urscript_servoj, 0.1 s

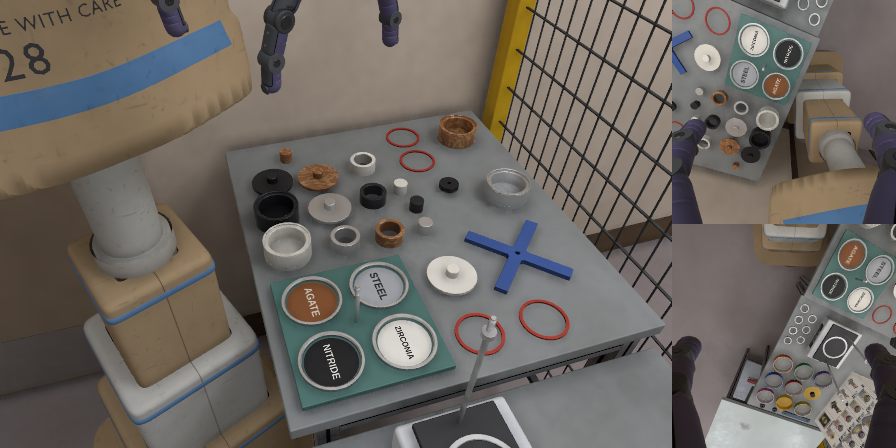R joints 150 -5 -100 83 -84 61 86, 281 -36 586, 0 0 -100, 0 100 0, 126, tips 0 -74 146, 0 74 147. L joints 139 24 -98 113 -83 46 -91, 300 177 523, 0 0 -100, 1 -100 0, 126, tips 0 72 146, 0 -71 147. Torso joints 683. Base. Camera 660 -111 740, -57 45 -69, 63 78 -1
servoj([2.6157, -0.0930, -1.7445, 1.4412, -1.4633, 1.0639, 1.4966]) # right
rq_move(0) # right
set_thumb([0.000, -0.074, 0.146]) # right
set_index([0.000, 0.074, 0.147]) # right
servoj([2.4298, 0.4120, -1.7175, 1.9685, -1.4527, 0.8024, -1.5841]) # left
rq_move(0) # left
set_thumb([0.000, 0.072, 0.146]) # left
set_index([0.000, -0.071, 0.147]) # left
set_torso([0.683])
set_base([0.000, 0.000, 0.0000])

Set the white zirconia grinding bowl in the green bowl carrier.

servoj([2.6150, -0.0927, -1.7438, 1.4420, -1.4630, 1.0631, 1.4977]) # right
servoj([2.4415, 0.4315, -1.7808, 2.0186, -1.3707, 0.7806, -1.4943]) # left
rq_move(13) # left
set_thumb([0.000, 0.068, 0.146]) # left
set_index([0.000, -0.067, 0.147]) # left
set_base([0.000, 0.000, 0.0002])
